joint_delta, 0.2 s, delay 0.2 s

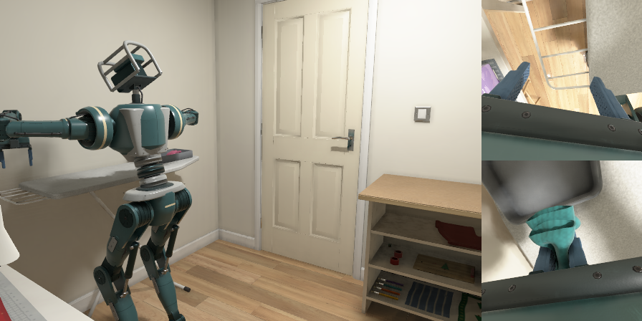R joints 93 71 -85 96 -89 97 -59, 448 -408 1007, 1 0 -100, -99 11 -1, 17. L joints 101 75 -95 110 95 -95 11, 400 370 1007, -1 0 -100, -41 -91 0, 90. Torso joints 395. Base. Camera -1246 1024 1286, 55 -81 -18, -83 -56 0

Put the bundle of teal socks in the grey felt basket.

R491521512357477506279498 L500500500499500501499500 B500500500
